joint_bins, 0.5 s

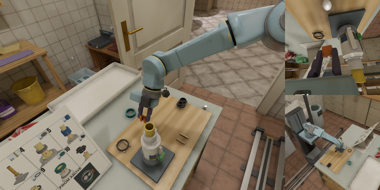R joints 29 53 44 83 -26 64 -106, 644 44 162, -4 45 -89, -100 -9 0, 24. Torso joints 556. Camera 411 306 603, 50 -54 -68, -79 -61 -9

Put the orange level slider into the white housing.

150 95 137 179 149 101 148 1 128
